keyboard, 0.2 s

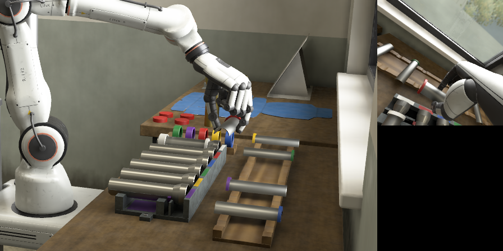R 122 368 1595, 4 100 -1, 95 -4 -30, 21, tips 21 36 176, 22 94 178, 9 64 89, -14 61 80, -32 59 72. Camera 495, 1 23 97, 100 -5 0

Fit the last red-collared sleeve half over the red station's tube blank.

> a9 r1 w1 e7 x15
